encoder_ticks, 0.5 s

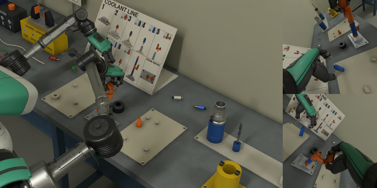R joints 121 4 -89 80 -106 74 -119, 551 149 190, 5 2 -100, 94 33 6, 16, tips 14 29 124, 23 59 125, 6 59 125, -10 43 56, -22 42 51. L joints 88 47 -41 50 90 -95 -59, 627 385 126, 0 0 -100, -50 87 0, 52, tips 15 -13 125, 24 -80 125, 6 -80 125, -10 -41 66, -21 -39 60. Torso joints 180. Camera -70 -1083 1249, 41 67 -62, 86 -50 3
3424,2096,1035,2959,839,2895,695,16,14,29,124,23,59,125,6,59,125,-10,43,56,-22,42,51,3054,2578,1578,2620,3069,970,1375,52,15,-13,125,24,-80,125,6,-80,125,-10,-41,66,-21,-39,60,180

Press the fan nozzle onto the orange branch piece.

3418,2097,1030,2962,835,2890,698,1,16,47,118,22,50,121,6,52,122,-11,43,56,-21,41,51,3056,2576,1577,2615,3068,970,1373,52,15,-14,124,24,-80,125,6,-80,125,-10,-41,66,-21,-39,60,180
